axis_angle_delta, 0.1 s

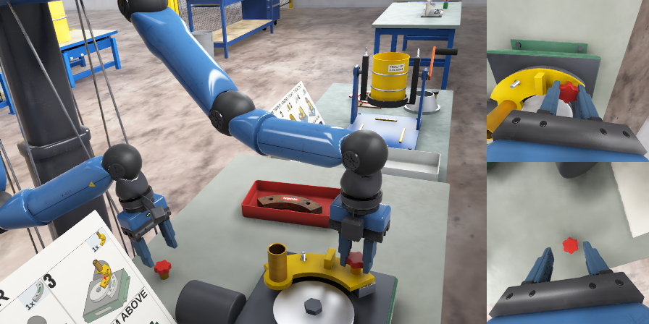R 321 -16 73, 14 11 -98, 4 -99 -10, 58. L 693 165 119, 0 0 -100, 98 17 0, 32. Base. Camera 981 -409 657, -62 64 -46, 74 67 -7

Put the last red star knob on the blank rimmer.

right position: 0.0 0.0 0.0
left position: 0.0 0.0 0.0; rotation: 0.00 0.00 -1.00 28.5; gripper: 2.2
base: 0.0 0.0 0.0
